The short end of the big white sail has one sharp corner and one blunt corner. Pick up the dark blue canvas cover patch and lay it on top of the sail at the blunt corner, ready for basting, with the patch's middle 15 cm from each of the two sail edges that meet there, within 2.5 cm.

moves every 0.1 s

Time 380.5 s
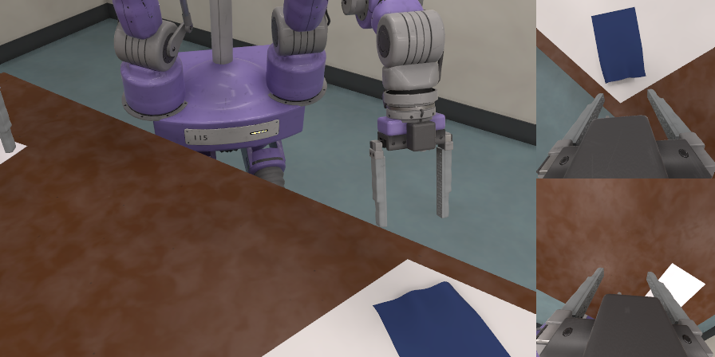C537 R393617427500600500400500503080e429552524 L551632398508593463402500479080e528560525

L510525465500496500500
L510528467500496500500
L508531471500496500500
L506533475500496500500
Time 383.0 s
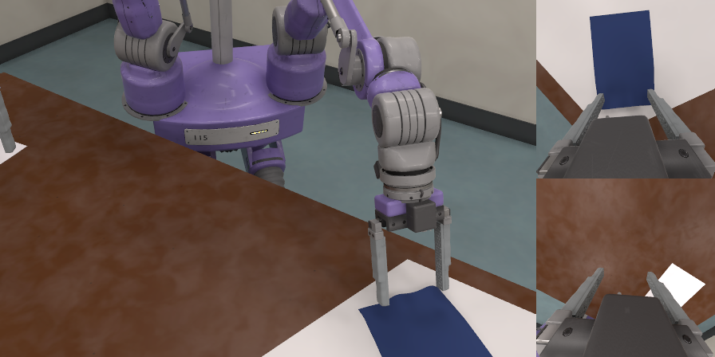C537 R393617427500600500400500503080e429552524 L549647382511593464404500471080e529575507

L492462525
L490464531
L489469534
L490476531
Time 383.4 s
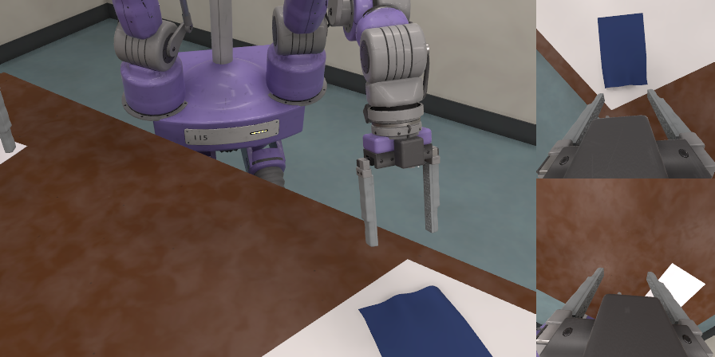C537 R393617427500600500400500503080e429552524 L545631395511593464404500471080e526563521

L492483524
L496491513
hold
hold
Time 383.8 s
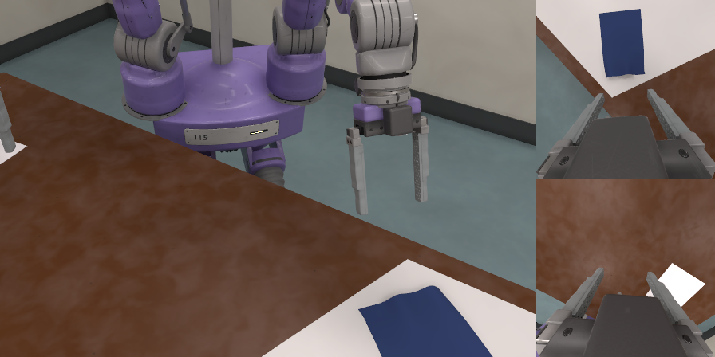C537 R393617427500600500400500503080e429552524 L543626402511593464404500471080e525558528

hold
hold
hold
hold
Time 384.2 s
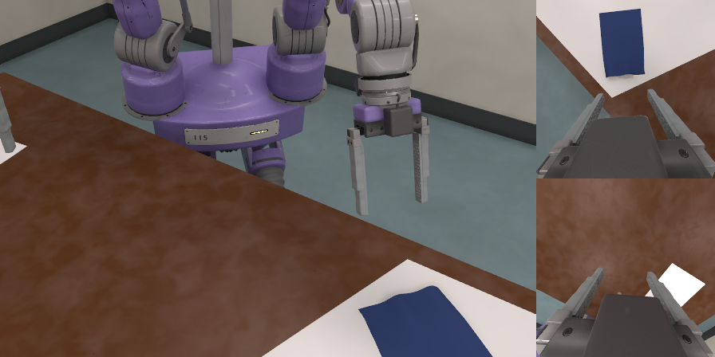C537 R393617427500600500400500503080e429552524 L543626402511593464404500471080e525558527

hold
hold
hold
hold
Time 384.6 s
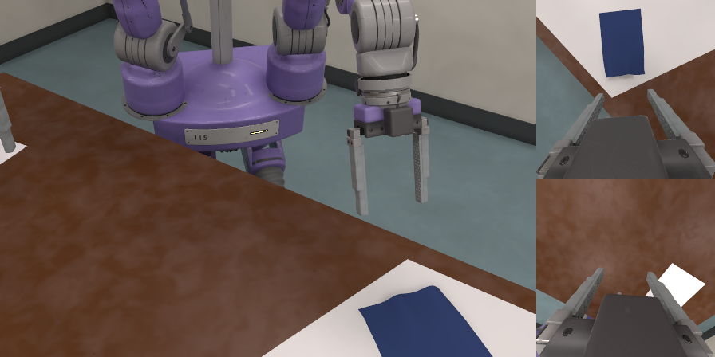C537 R393617427500600500400500503080e429552524 L543626402511593464404500471080e525558527

done
